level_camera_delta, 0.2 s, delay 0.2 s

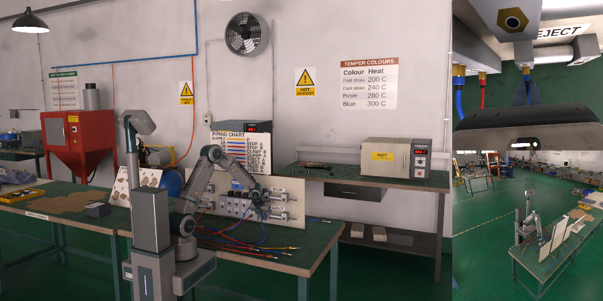R 199 743 2114, 24 88 42, 87 0 -50, 9. Base. Camera 1625, 0 16 99, 100 3 0

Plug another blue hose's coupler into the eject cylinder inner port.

R497499496502500498519 B501500501
